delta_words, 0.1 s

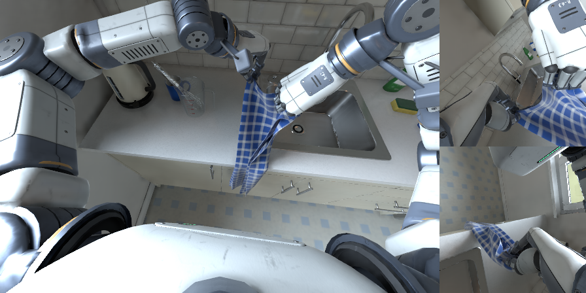R 177 281 259, 14 87 47, -85 35 -40, 0, tips 15 38 125, 22 49 125, 3 46 125, -13 47 122, -27 49 109. L 95 263 365, 23 95 20, -80 30 -53, 0, tips 15 -35 124, 19 -49 125, 4 -47 126, -13 -47 122, -28 -49 109. Head 7 61. Camera 1466, 0 88 48, 100 0 0

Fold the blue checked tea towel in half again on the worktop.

R left 1 up 5 away 7 tipaway 4 ccw 5 tipright 6t503529487i497484493m501494497r500500500l500500500 L left 13 up 6 tipaway 1 ccw 5 tipright 1t502476491i500513495m501507496r500500500l500500500
